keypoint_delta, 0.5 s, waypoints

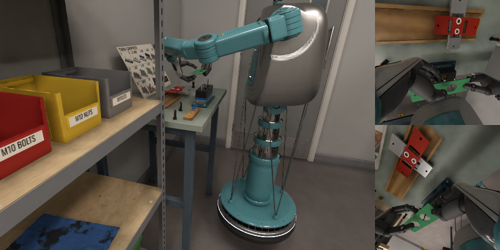R 89 207 1322, -32 16 -93, 12 98 13, 0, tips 15 42 123, 23 47 124, 6 48 124. L 40 202 1247, 89 15 42, 13 -99 8, 30, tips 15 -25 124, 24 -69 125, 6 -69 125. Base. Camera 1210, 1 37 93, 100 -3 0

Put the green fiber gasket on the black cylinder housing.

R500500500t505522490i494483491m497483488 L507502500499504502501494503t500496500i500503500m500504500
